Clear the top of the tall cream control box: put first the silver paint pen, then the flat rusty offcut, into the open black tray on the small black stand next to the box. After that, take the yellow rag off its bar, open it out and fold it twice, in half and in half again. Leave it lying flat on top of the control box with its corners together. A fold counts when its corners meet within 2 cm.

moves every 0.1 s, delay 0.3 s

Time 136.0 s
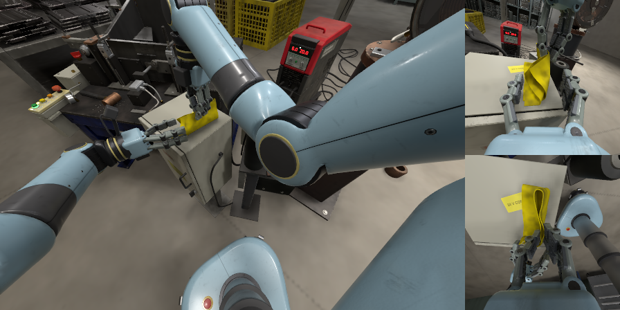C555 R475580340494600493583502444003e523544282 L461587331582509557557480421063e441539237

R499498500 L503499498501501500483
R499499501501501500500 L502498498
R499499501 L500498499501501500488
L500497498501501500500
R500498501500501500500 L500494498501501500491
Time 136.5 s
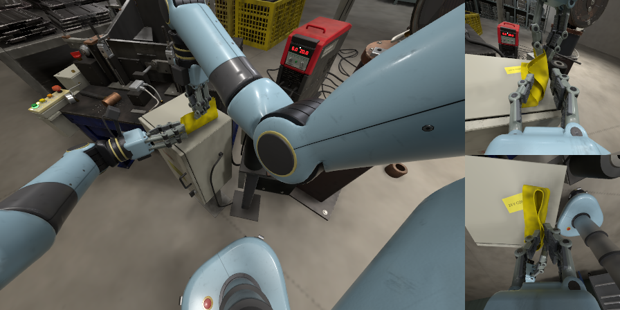C555 R474580341494600494582501442003e522543282 L462586330583508555555482419029e441538237

L500493497
R499499501 L499491498501500499497
R499499500501501499500 L499492498
R499499500 L499492498501500499500
R500499500
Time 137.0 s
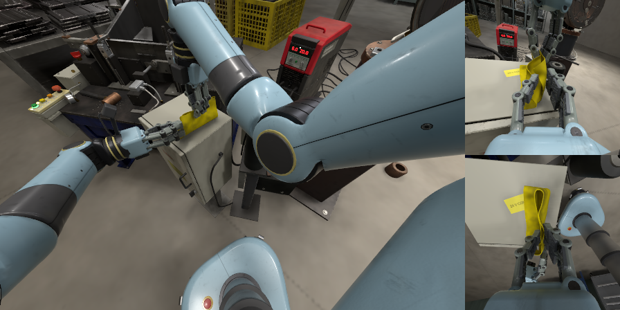C555 R474580342494600494581501442003e522543282 L462583329584507554555483418013e442540235

hold
hold
hold
hold
hold
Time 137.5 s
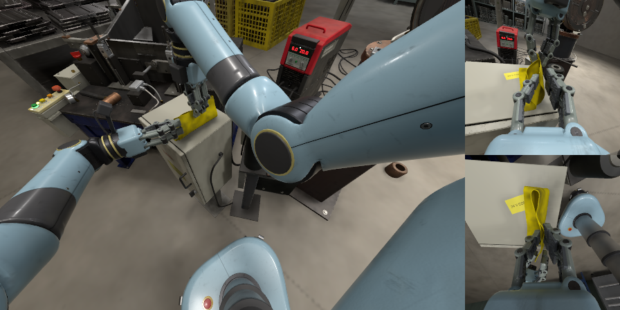C555 R474579342495600495581501441003e521543282 L462581329584506554554483418013e443541233

hold
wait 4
L499499501500500500510
L498498502500500499525
L498498504
L497498505499499500535
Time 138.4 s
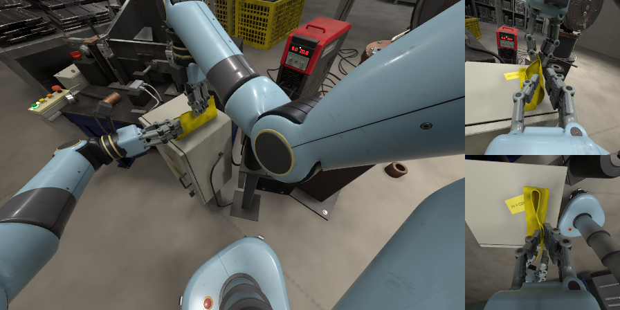C555 R474579342495600495581501441003e521543282 L462581329584506554554483418013e443541234

L497498506499499500500
L497498505499499499526
L496498505499499499500
L496498505499499499521
L497498505
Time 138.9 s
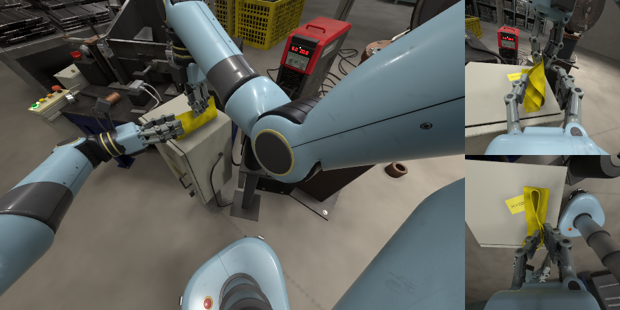C555 R474579342495600495581501441003e521543282 L460580332583505555555481419061e440539237

L498498504499499500505
L499499502
L500500501
hold
hold
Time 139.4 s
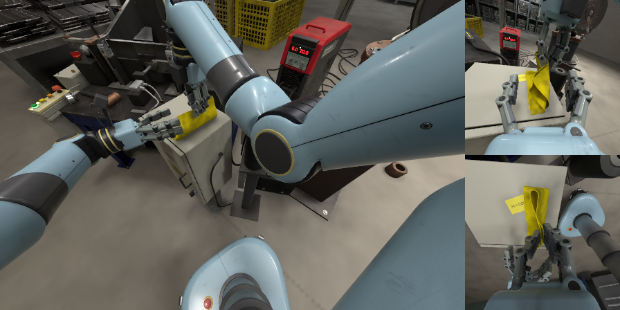C555 R474579342495600495581501441003e521543282 L458580334583505556556479420085e439537239

hold
hold
hold
hold
hold
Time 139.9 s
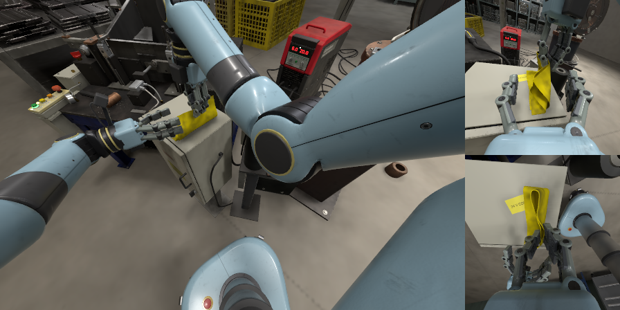C555 R474579342495600495581501441003e521543282 L458580334582505556556479420085e438536239

hold
hold
hold
hold
hold
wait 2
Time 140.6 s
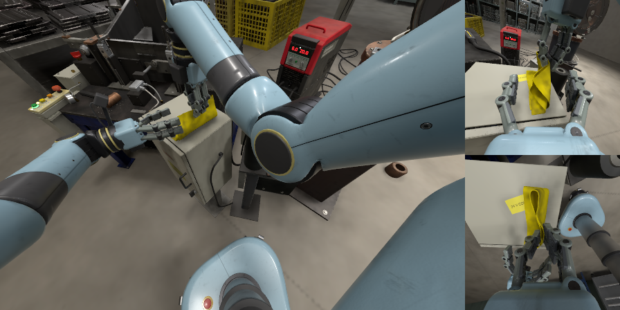C555 R474579342495600495581501441003e521543282 L458580334582505556556479420085e438536239

hold
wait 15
L504506501499498502500
L508512502498496504497
L510514502497495504497
L508512502497496504485
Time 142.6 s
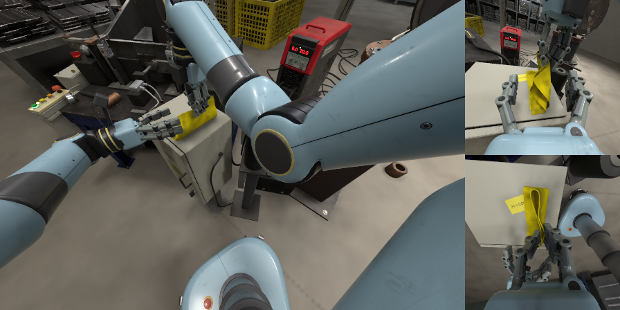C555 R474579342495600495581501441003e521543282 L459581334582506557557479421085e439537239

L507509500
L507506498500502501473
L506504496501504500500
L505501495502505500475
L503500494502504500500
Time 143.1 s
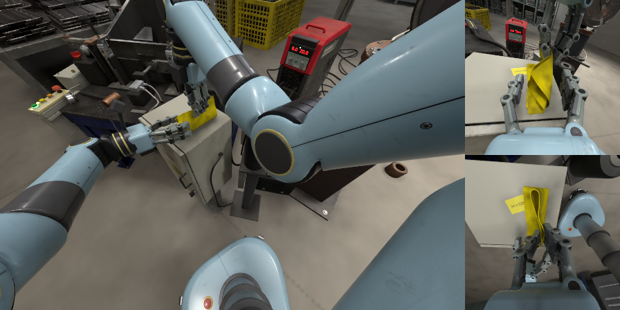C555 R474579342495600495581501441003e521543282 L463587335579513560561480423062e444539237

L501499496501503500491
L501498496501503500500
L500497497501503500488
L499495496501502499500
L498493495501502499495
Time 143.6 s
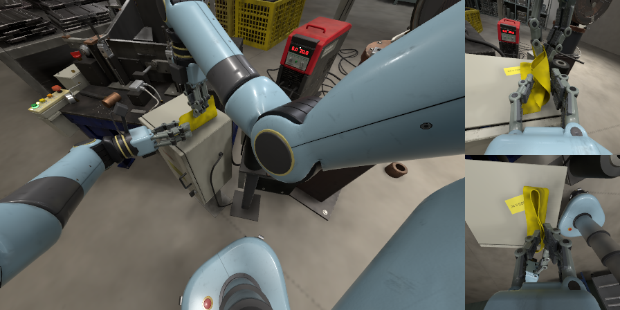C555 R474579342495600495581501441003e521543282 L465587332583511555556482419028e441537239

L498493494501501499500
L498492495501501499497
L498492495501500498500
L497492496501500498500
hold
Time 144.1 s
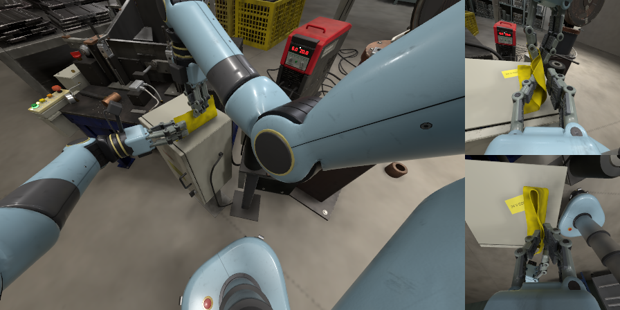C555 R474579342495600495581501441003e521543282 L464584330585509552553482417014e442539237

hold
hold
hold
hold
hold
hold
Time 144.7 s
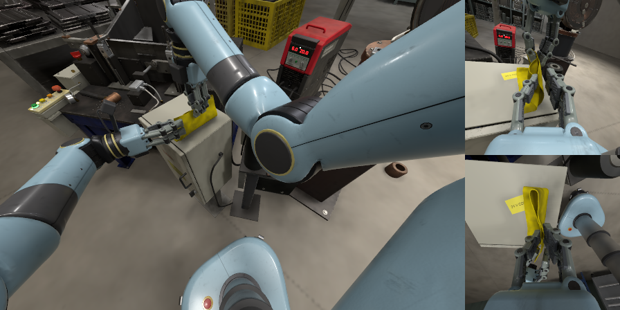C555 R474579342495600495581501441003e521543282 L463582329585507552553482417014e443540235

hold
hold
hold
hold
hold
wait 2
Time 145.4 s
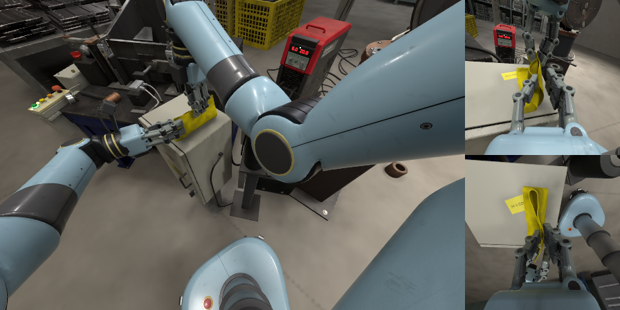C555 R474579342495600495581501441003e521543282 L463582329585507552553482417014e443540235

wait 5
L498499501500499500510
L496499502500499500527
L494499503500499500500
L493499505499498499537
L493499505499498499500
L493499505499498500523
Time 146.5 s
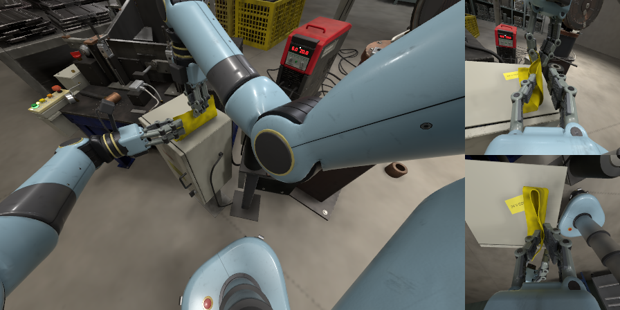C555 R474579342495600495581501441003e521543282 L462582330584507553554482418035e441540236

L493499505499498500500
L495500504499498499510
L497499502
L498499501
hold
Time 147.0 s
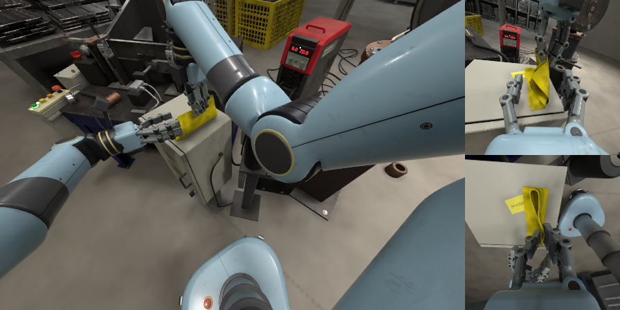C555 R474579342495600495581501441003e521543282 L458582333582507556556480420075e439537238

hold
hold
L502501502496499499500
L504503504491497497496
L506505507488496495500
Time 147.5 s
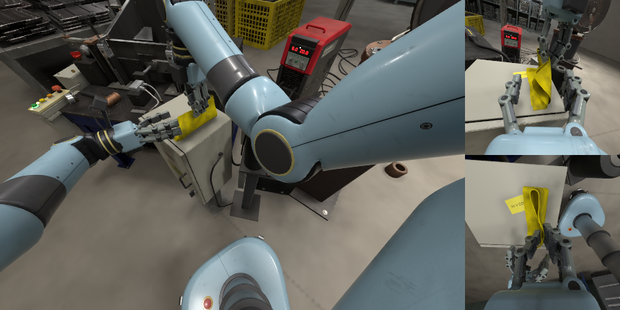C555 R474579342495600495581501441003e521543282 L457582333582507557557479420075e438537238

L507505508485496494490
L506504507484496493500
L505504504484496492490
L503503503486497491500
L503502502488499491492
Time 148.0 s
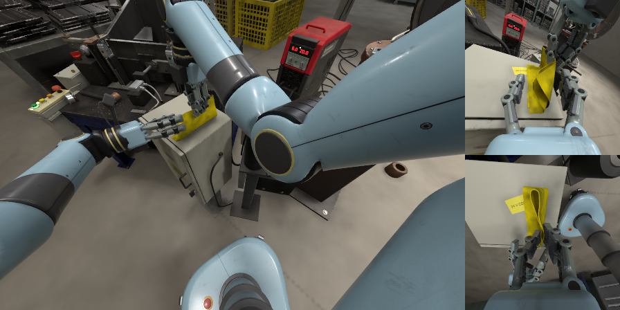C555 R474579342495600495581501441003e521543282 L460584337579513560558453433062e441537238

L502501501490499493500
L501501500491499494488
L501501499491500493500
L501500500489500491477
L501500501489499491500
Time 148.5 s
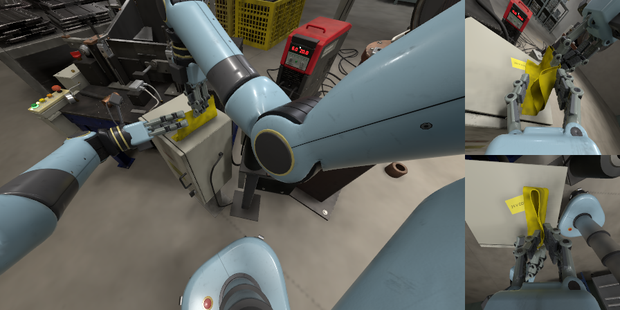C555 R474579342495600495581501441003e521543282 L462585338580514559551433447039e441536240

L501500500491499493490
L501499500494499496493
L501500500497500498500
hold
hold
